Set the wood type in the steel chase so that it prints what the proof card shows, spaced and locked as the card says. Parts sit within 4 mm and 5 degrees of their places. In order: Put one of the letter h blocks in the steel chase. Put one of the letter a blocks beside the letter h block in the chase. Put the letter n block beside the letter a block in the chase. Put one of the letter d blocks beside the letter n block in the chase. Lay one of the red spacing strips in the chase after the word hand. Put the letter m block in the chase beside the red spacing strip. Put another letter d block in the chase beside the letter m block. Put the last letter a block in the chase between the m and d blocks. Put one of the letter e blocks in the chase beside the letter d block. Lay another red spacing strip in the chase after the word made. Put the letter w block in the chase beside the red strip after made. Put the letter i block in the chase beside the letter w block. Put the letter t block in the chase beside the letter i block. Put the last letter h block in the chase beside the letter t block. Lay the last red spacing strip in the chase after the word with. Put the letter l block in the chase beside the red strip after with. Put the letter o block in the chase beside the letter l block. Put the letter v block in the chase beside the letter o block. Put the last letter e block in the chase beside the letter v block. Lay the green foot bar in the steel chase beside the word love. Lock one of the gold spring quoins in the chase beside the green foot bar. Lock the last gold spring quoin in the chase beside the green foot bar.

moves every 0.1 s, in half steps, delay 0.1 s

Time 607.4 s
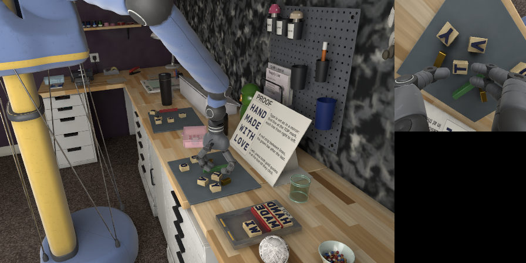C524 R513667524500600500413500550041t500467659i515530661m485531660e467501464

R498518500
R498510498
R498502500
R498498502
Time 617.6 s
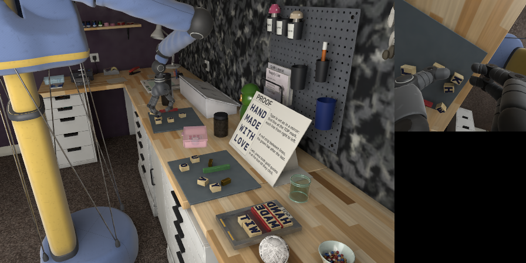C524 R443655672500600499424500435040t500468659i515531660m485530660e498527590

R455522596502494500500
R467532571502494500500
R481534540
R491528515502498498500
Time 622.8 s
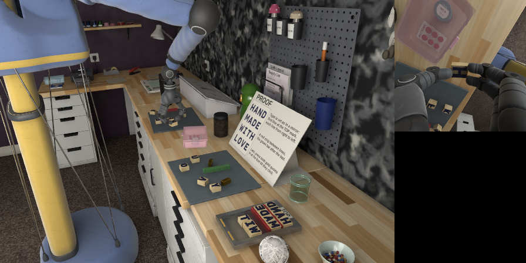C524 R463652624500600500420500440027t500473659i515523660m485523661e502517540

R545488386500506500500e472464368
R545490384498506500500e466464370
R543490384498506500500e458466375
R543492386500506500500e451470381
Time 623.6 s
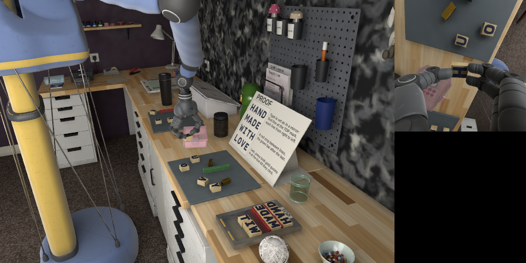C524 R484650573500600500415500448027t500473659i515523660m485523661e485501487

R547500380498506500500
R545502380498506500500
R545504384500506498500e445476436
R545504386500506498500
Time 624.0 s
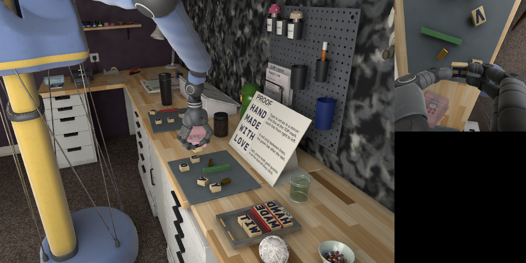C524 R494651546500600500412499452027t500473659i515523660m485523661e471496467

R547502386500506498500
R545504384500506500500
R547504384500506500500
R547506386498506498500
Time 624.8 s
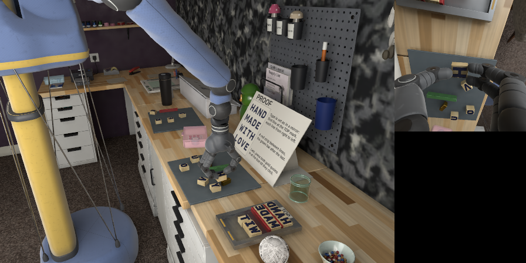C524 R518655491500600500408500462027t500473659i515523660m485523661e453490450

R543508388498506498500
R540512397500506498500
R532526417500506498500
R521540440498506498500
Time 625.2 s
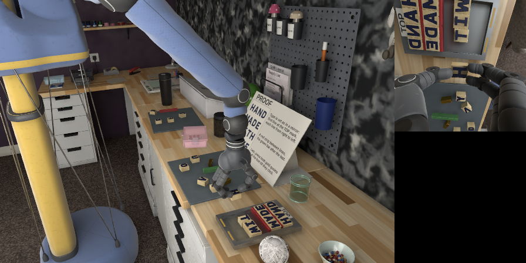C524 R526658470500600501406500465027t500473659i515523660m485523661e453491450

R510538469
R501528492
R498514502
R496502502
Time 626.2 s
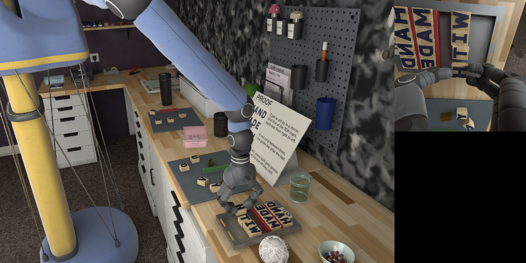C524 R529667464500600500406500467027t500473659i515523660m485523661e457495454

R498494504
hold
hold
R496498500
hold
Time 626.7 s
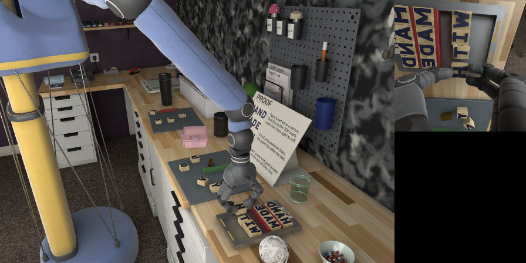C524 R529667465500600500406500467027t500473659i515523660m485523661e457495454

R500498494500502500500i500494498m500492496
R501500490
R501502490
R501500492
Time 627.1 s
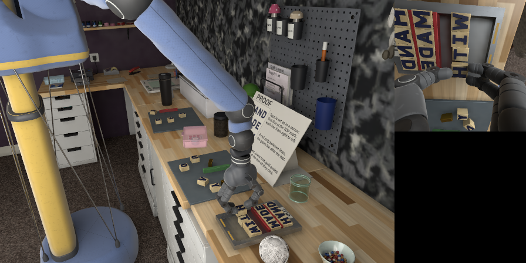C524 R529667463500600500405500468027t500473659i515523660m485523661e458496455

R500504496e519510517
R500510496
R500508498
hold
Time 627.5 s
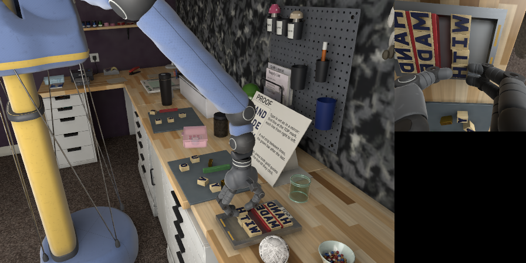C524 R530669463500600500405500468027t500473659i515523660m485523661e460497456

hold
R496496496
hold
R496502498
R496506498t500507497i500496498m500494497
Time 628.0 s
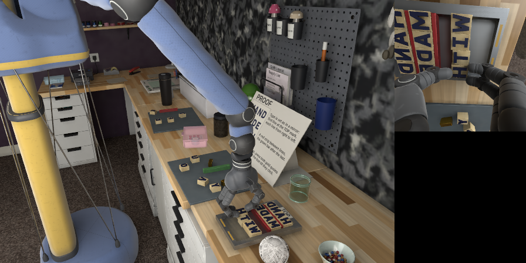C524 R530670463500600500405500468027t500473659i515523660m485523661e460497456

Rt500502499i500498499m500498499
R496498500t500499500i500501500m500501500
Rt500498500i500502500m500502500
Rt500496500i500504500m500504500
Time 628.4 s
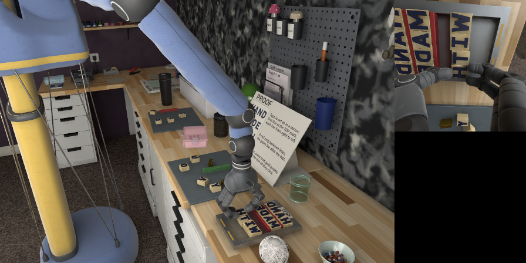C524 R530671463500600500405500468028t500472659i515523660m485523660e460497457

Rt500497500i500505500m500505500
hold
hold
Rt500501500
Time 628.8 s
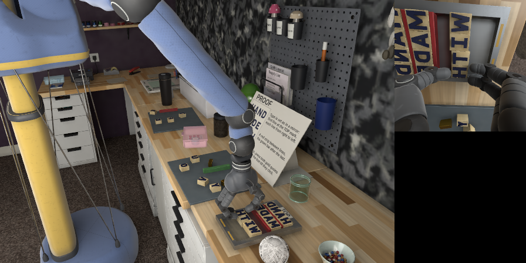C524 R529671463500600500405500468036t500469659i515528660m485528661e460497457

R498496500
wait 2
R496492496505500486500
R495486490512498469500t500496500i500504500m500504500
R497482486513498463500t500491505i500510506m500510506
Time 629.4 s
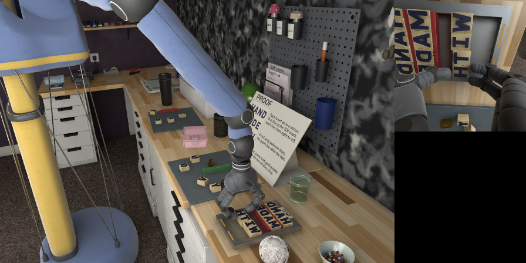C524 R529671462507600502406507468036t500470659i515529660m485529661e453495451

R505482490511500467500t500491506
R514492495508500479500t500494504
R520504502m500502501
R537504513t500499500
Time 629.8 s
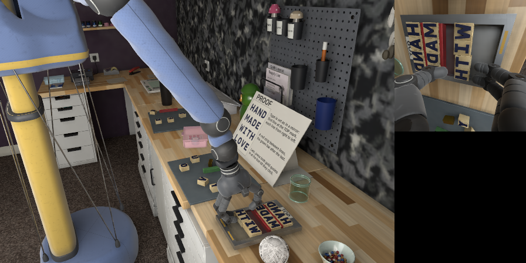C524 R532669460525596509409527468054t500461664i515538666m485538666e449494448

R547498514
R535496513
R515496509t500499501
R502494504
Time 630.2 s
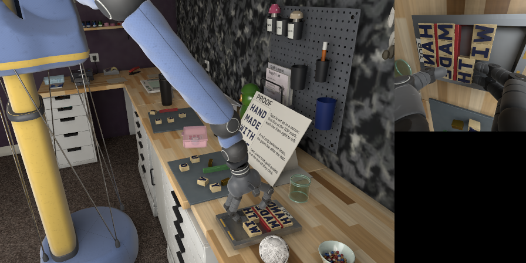C524 R540670463526596509409527469055t500460664i515539666m485539666e453496451

R500494502
hold
Ri500499500
R498496502
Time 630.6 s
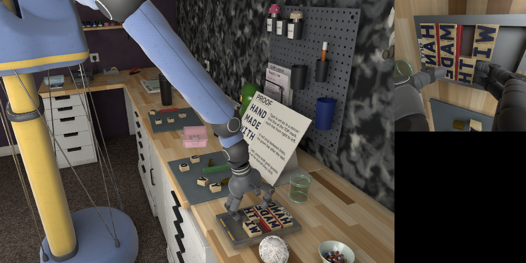C524 R541670463526596509409527469057t500460665i515539666m485539666e453496451

R492496501
R488492499
R490478499
R492460503
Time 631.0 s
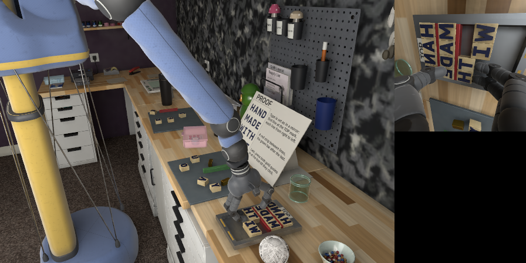C524 R540669463526596509409527468056t500460665i515539666m485539666e451495449

R488448523
R478444552t500503497i500496494m500496494
R464456583500498500500t500512494i500488494m500488494
R456472608498492502500t500512494i500488495m500488495
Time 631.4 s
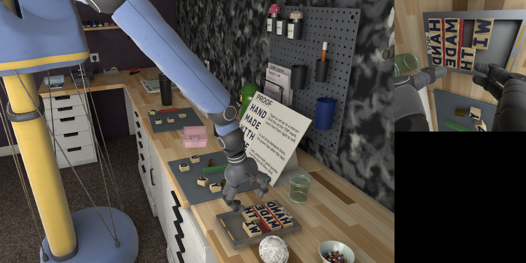C524 R537660468526596509409528469054t500460665i515537665m485537665e446490445

R451484620498486504500i500490498m500490498
R451486622500482504500i500488499m500488499
R453488620500480504500i500495500m500495500e525502516
R455488620498480504500t500503500i500495500m500495500
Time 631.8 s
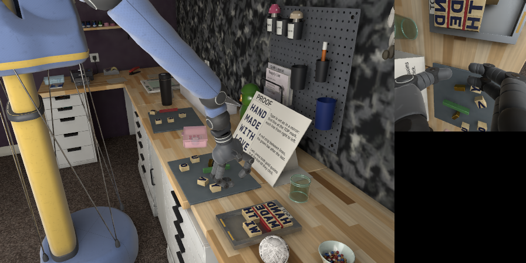C524 R527655493524596510412526460029t500472658i515524660m485524660e445489444

R457486622498480504500t500506500i500496500m500496500
R453486618498480504500t500505500
R453484620498480504500t500504500
R453486620498480504500t500504500
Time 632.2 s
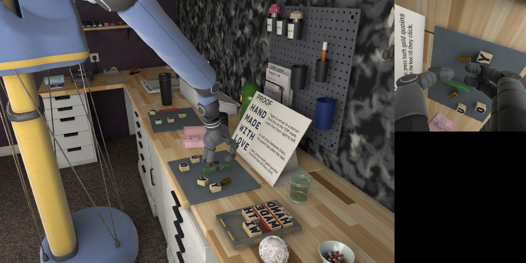C524 R516653523519597512420523445017t500477659i515517660m485518660e454492451

R453488620498480504500t500500499e552516544
R451488620498480504500t500502498i500497499m500497499e556514550
R451484622498480504500t500501500i500499500m500499500e556516554
R449486618498480504500t500504499i500497499m500497499e557520560
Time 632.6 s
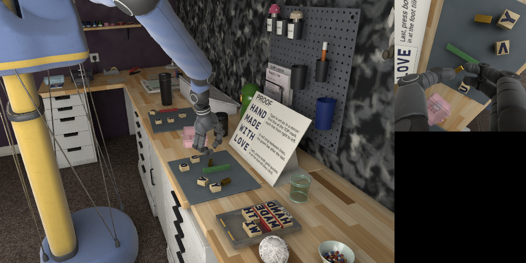C524 R506651549515598513428520433014t500479657i515516660m485516660e465495461

R451488618498480504500t500502501i500502500m500501500e561518567
R453488618496480502500
R451488618496480502500i500502501m500502501
R447490618496482502500
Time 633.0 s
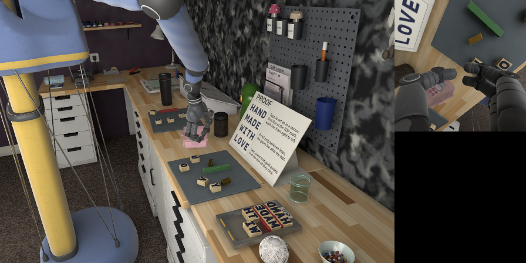C524 R496648575511599513439517422012t500482658i515517660m485516660e479500478

R447492618498482504500e562522601
R451496620498480502500
R453496622496480502500
R453496622496480502500
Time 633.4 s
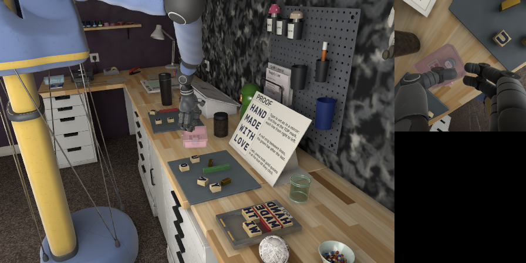C524 R487648599508599513449515415012t500482658i515517660m485517660e490504496

R453502622496480502500e546524629
R453508620496480502500e539526635
R453508618496480500500e530526634
R451508616496482500500e522526633
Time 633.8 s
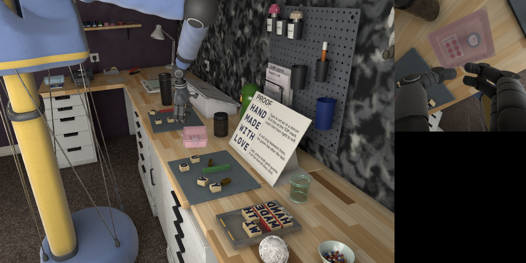C524 R477649625504599511463512408012t500482658i515517660m485517660e501510525

R451506616496482500500e514522633
R449506620498480502500e507520636
R451506620498480500500
R453506620496480500500
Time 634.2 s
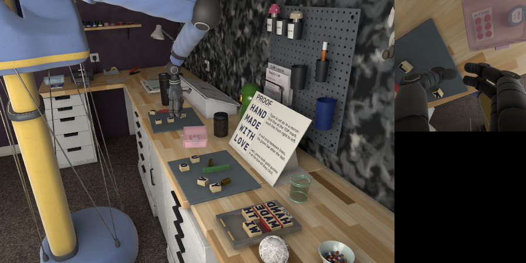C524 R465651655502600508479509403012t500482658i515517660m485517660e504516564

R453506622496480500500
R453508620496480500500
R449508618498482500500
R447508618498482498500e462512631
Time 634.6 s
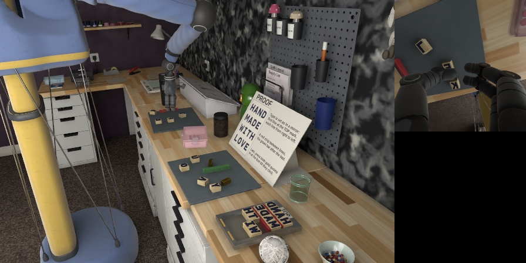C524 R455654682500600505494505400012t500482658i515517660m485517660e499521594

R449508618498480498500e456506630
R449508620498480498500
R451510616496480498500
R455512614496482498500
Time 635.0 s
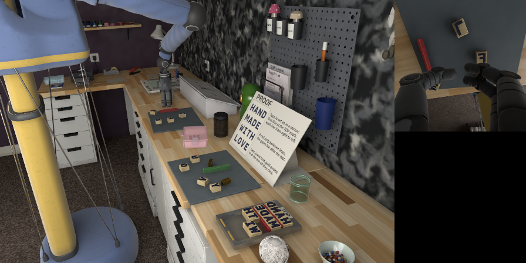C524 R444656708499600502509502400012t500482658i515517660m485517660e487523624

R463520597498484498500
R473530570500486498500
R485532539502490500500
R493528515502494500500
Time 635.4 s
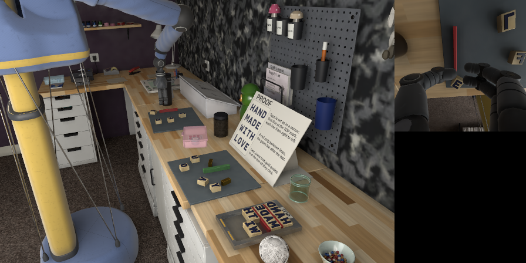C524 R437662727500600500521500402012t500482658i515517660m485517660e476526640

R498518500
R498506498500498498500
hold
hold
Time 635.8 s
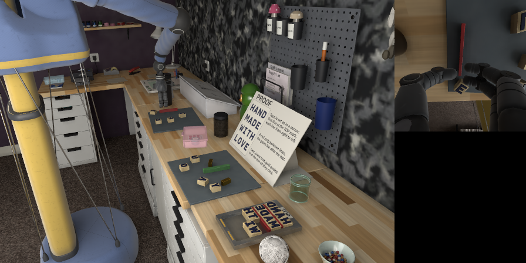C524 R437666728500600500523500403012t500482658i515517660m485517660e474527641

hold
hold
hold
R498498498
hold
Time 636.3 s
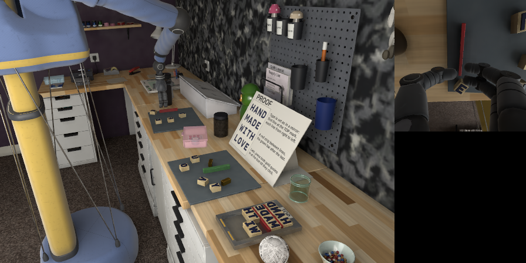C524 R437666728500600500523500403012t500482658i515517660m485517660e474527641

R498500498
hold
R498498500
hold
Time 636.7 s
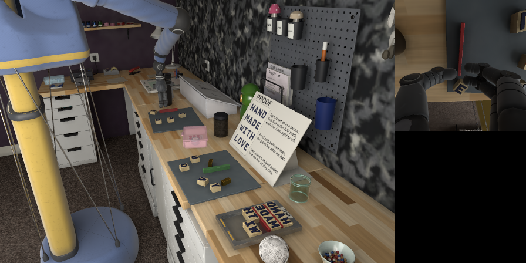C524 R437666728500600500523500403012t500482658i515517660m485517660e474528641

R502500502
R510508505500502500500
R510514505
R504516502
R500518500
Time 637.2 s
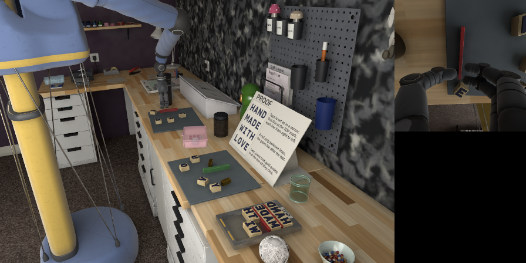C524 R439668728500600500522500403012t500482658i515517660m485517660e473529641

R498518500
R498514500
R498508500
hold
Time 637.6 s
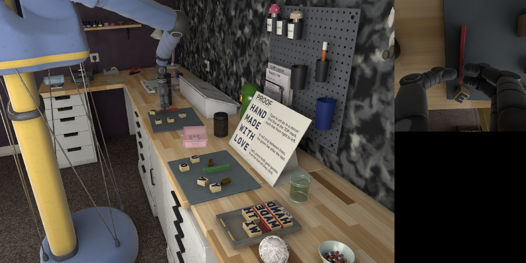C524 R439672728500600500522500403012t500482658i515517660m485517660e472531641

R498500498
Rt500505500i500496500m500496500
R500498500i500495500m500495500
Rt500505500i500495500m500495500
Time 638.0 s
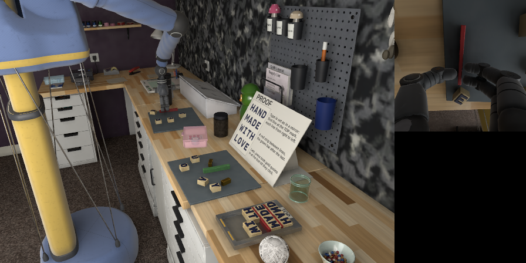C524 R439672728500600500522500403009t500484658i515515660m485515660e472531641

Rt500504500i500495500m500495500
Rt500503500i500495500m500495500
Rt500499500i500499500m500499500
Rt500502498i500498498m500498498
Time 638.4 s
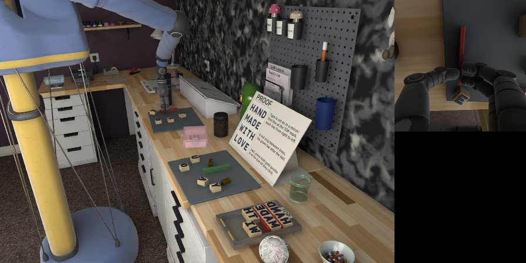C524 R439672728500600500522500403001t500487659i515511661m485511661e472531641

hold
Rt500504498i500497498m500497498
Rm500497499
Ri500497499
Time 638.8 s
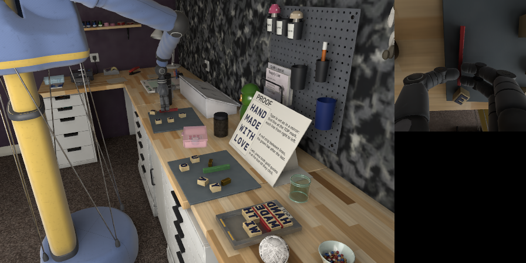C524 R439672728500600500522500403001t500487659i515510660m485511660e472531641

Rt500504498
hold
Rt500505497i500496498m500496498
hold
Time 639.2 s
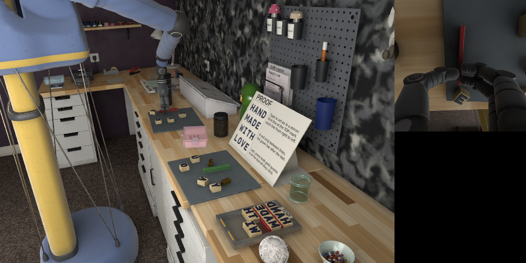C524 R439672728500600500522500403001t500487659i515510660m485510660e472531641

Rt500506496i500495498m500495498
R498498500
R498496500t500507496m500494498
hold
Rt500509495i500494497m500494497
hold
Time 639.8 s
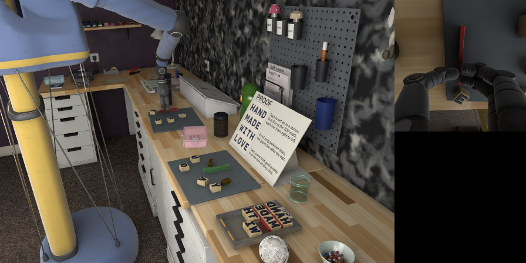C524 R439672728500600500522500403001t500487659i515510660m485510660e472531641

Rt500510494i500493497m500493496
R498494500
R498480500
R500464496
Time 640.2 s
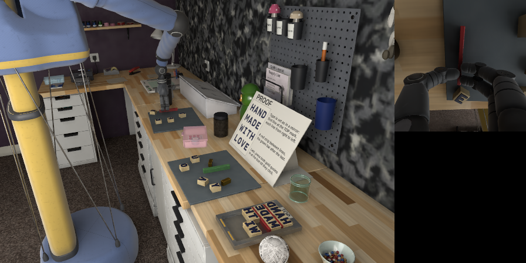C524 R439671728500600500522500403001t500487659i515510660m485510660e472531641

R506450475
R514446451
R528456416500504500500
R533470387500510500500
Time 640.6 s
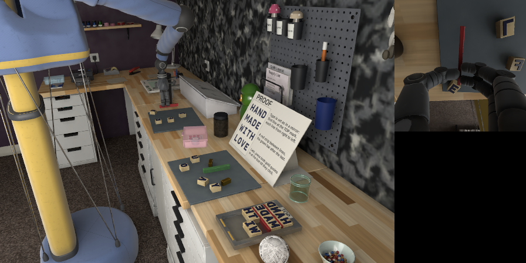C524 R443660718501600500521500402001t500487659i515510661m485510660e483523631

R537476377500518502500
R537476377498524502500e557484387
R537482379498526500500e549486388
R535488381498526500500e543490382
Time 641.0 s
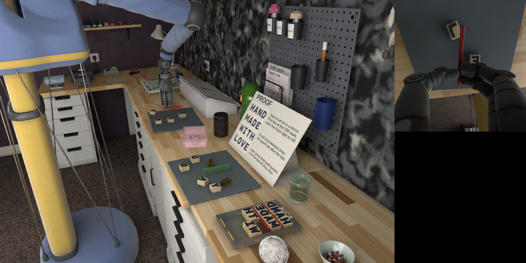C524 R451655691501600501505501400001t500487659i515510661m485510660e496520605

R535490379498524502500e537490379
R538488373498524500500
R538486373498526500500
R539486379498526500500
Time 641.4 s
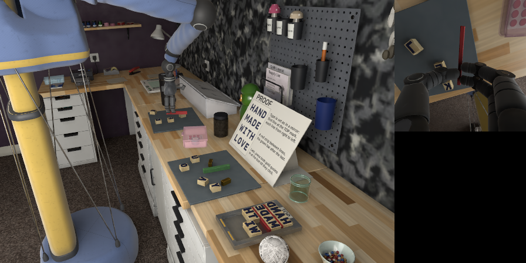C524 R460653663500600501486501401001t500487659i515510661m485510660e503517577

R539484379498526500500
R537484379498524500500e508474365
R537484381498524500500e500472370
R539486383498526500500e492476366
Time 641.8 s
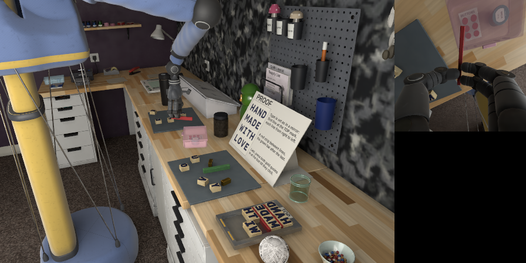C524 R469650636501600501467501406001t500487659i515510661m485510660e504512547

R537490379498526502500e483476363
R537494377500524500500e473478364
R537496379500524500500e466480368
R537498379498526500500e462476373
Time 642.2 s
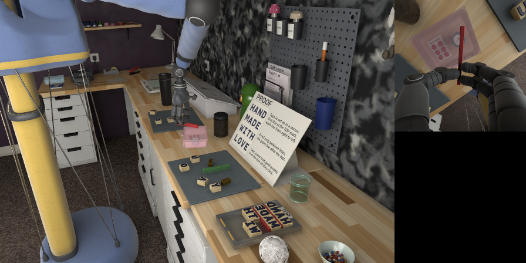C524 R476649612500600501451501413001t500487659i515510661m485510660e501508525

R537498381498526500500e456476377
R537498381500524500500e449476382
R539500381500524500500e445476388
R541500382498526500500e444478396
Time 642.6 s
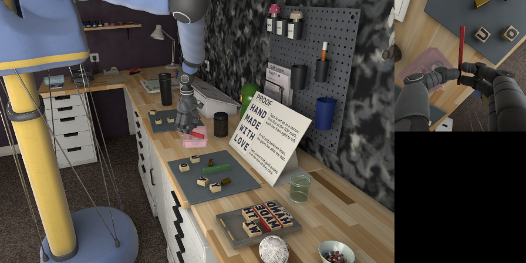C524 R485649585500600500435500424001t500487659i515510661m485510660e491503497

R539502383498526498500e440482402
R537502381500526498500e439476408
R537504379500526500500
R539506377500526500500
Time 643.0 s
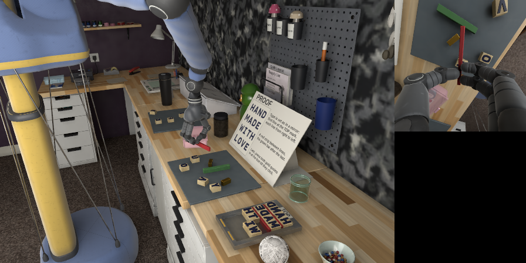C524 R495650554500600500420500440001t500487659i515510661m485510660e475497471

R539508377500524498500
R539506379500524498500
R539504381498526498500
R541504380498526498500e463484465
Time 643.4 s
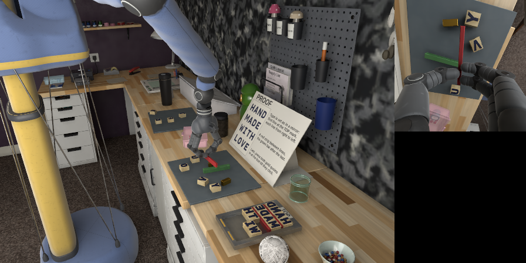C524 R504653527500600500410500457001t500487659i515510661m485510660e462494458

R541506378500524500500
R541506380500524498500
R539506381500526498500
R535506383500526498500
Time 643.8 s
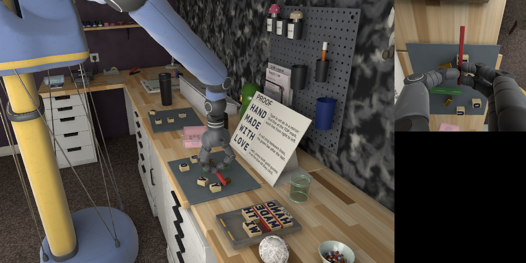C524 R514655500500600500403500475001t500487659i515510661m485510660e454491451

R535504381498526498500
R537504381498524498500
R537506379500524500500
R537510385500526500500e515510511
